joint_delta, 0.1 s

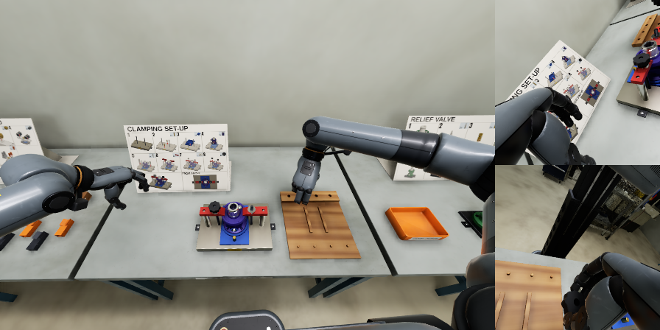R joints 63 68 -71 104 116 -87 -99, 464 -222 167, 3 -10 -99, -82 57 -8, 29, tips 16 22 123, 25 68 124, 6 68 124, -14 42 57. L joints -27 93 12 132 80 -40 7, 459 320 223, 0 0 -100, -85 53 0, 57, tips 17 -10 124, 27 -84 125, 6 -84 125, -13 -40 67. Torso joints 791. Base. Head -4 47. Camera 130 -5 688, 68 -4 -73, -6 -100 0

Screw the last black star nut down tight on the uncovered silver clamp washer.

R541449478516473444447485t503523494i499489497m500488496r500500500 L501501498499500501500499t500501500i500500500m500499500r500500500 E500500
